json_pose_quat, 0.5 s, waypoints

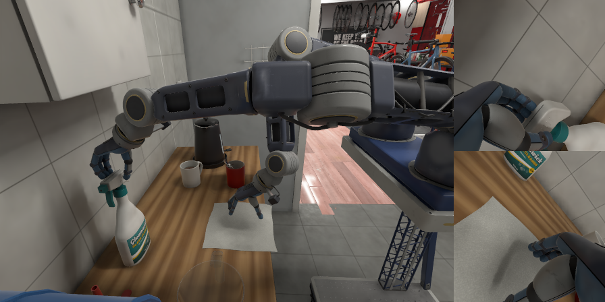R 672 41 48, 0 0 -100, 98 -21 0, 81, tips 13 -9 104, 17 87 105, 3 87 106, -11 88 102. L 981 158 269, 16 -3 -99, -98 15 -16, 34, tips 13 -16 105, 16 -63 105, 3 -62 105, -10 -62 102. Camera 662 604 531, 9 -90 -42, -100 -8 -5
{"right": {"position": [0.672, 0.041, 0.048], "rotation": [0.001, -0.779, -0.627, 0.001], "gripper": 0.081, "thumb": [0.013, -0.009, 0.104], "index": [0.017, 0.087, 0.105], "middle": [0.003, 0.087, 0.106], "ring": [-0.011, 0.088, 0.102]}, "left": {"position": [0.981, 0.158, 0.269], "rotation": [0.051, -0.649, 0.756, -0.061], "gripper": 0.034, "thumb": [0.013, -0.016, 0.105], "index": [0.016, -0.063, 0.105], "middle": [0.003, -0.062, 0.105], "ring": [-0.010, -0.062, 0.102]}}

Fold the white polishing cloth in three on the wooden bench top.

{"right": {"ring": [-0.010, 0.088, 0.102]}, "left": {"position": [0.981, 0.158, 0.276], "gripper": 0.045, "thumb": [0.013, -0.011, 0.105], "index": [0.019, -0.069, 0.105], "middle": [0.003, -0.068, 0.105], "ring": [-0.010, -0.068, 0.102]}}
